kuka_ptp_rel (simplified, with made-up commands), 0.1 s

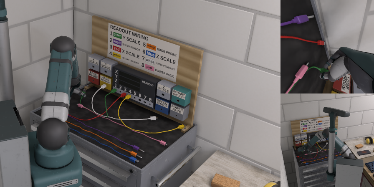R joints -65 46 95 -11 -59, 366 611 37, 64 16 -75, -31 95 -7, 6, tips 13 24 125, 18 50 120, 5 40 64. Torso joints 732. Base. Camera -255 -1235 1118, 41 78 -48, 90 -43 6

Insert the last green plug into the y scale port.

PTP_REL {A1 0.16, A2 0.54, A3 -0.53, A4 -0.14, A5 0.52}
GRIP(0.0)
SET_thumb({thumb_x 1.1, thumb_y 0.8, thumb_z 0.0})
